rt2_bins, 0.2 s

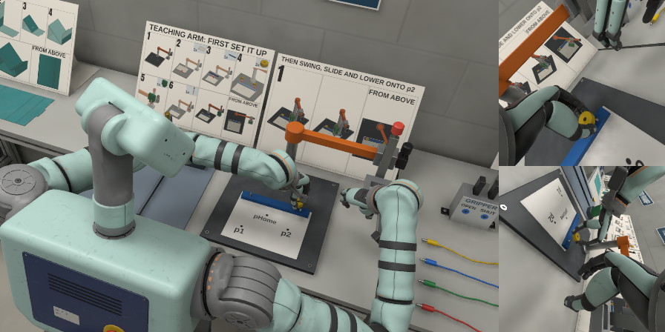R 477 -399 927, 40 -17 -90, 38 92 0, 43, tips 13 11 104, 17 67 106, 4 67 105. L 491 -252 878, -4 -9 -100, -96 27 1, 20, tips 13 -21 105, 18 -54 105, 3 -54 105. Base. Camera -292 -337 1753, 69 20 -70, 34 -94 6

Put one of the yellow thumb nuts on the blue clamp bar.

0 128 128 128 128 128 128 117 128 128 128 128 128 128 128 128 128 127 120 125 128 128 128 238 128 128 128 128 128 128 128 128 128 128 128 128
